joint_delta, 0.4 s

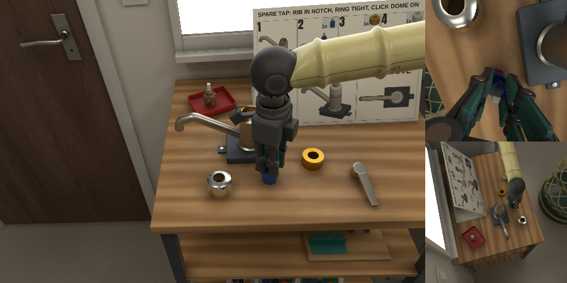R joints 110 31 73 103 106 81 27, 720 -38 897, -1 -1 -100, 65 -76 0, 20. Torso joints 505. Camera 272 209 1450, 70 -19 -69, -33 -94 -7

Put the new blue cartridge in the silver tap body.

R511499508493512514476480
